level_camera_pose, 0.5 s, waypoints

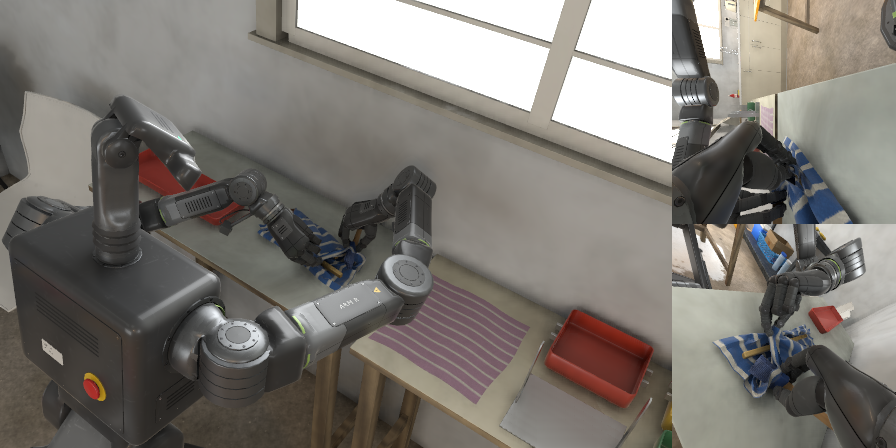R 114 940 1053, 1 100 10, -99 0 16, 3, tips 19 44 122, 29 64 128, 7 60 127, -10 43 56, -22 42 51. L 14 940 999, 63 74 24, -36 0 93, 0, tips 14 -39 125, 25 -49 125, 6 -51 128, -10 -43 56, -22 -41 51. Base. Camera 1757, 4 64 77, 100 -7 0
R528735513501600510401500516003t500500500i500500500m500500500r500500500l500500500 L504735500563574524464500593000t500500500i500500500m500500500r500500500l500500500 B500500500

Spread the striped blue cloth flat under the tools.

R531735513502599510401500517000t501533480i490471488m498476487 L500735498563574524464500593000t507456474i492521489m497524484l501501501
